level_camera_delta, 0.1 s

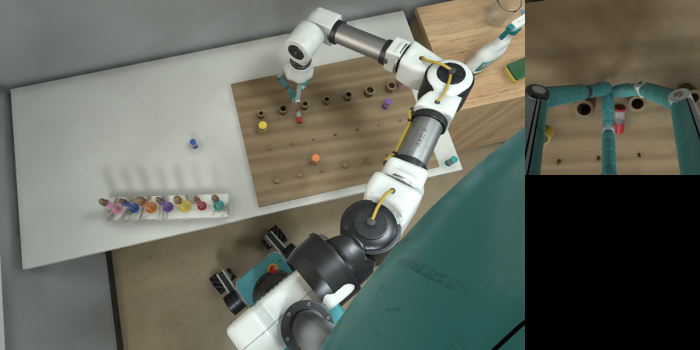R 103 1158 581, 0 100 0, 91 0 -41, 1, tips 0 -7 197, 2 4 197, -7 -2 197. Base. Camera 1212, 0 97 26, 100 0 0

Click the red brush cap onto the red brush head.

R500500501500500500511t500494502i508501502m496507502 B500500500
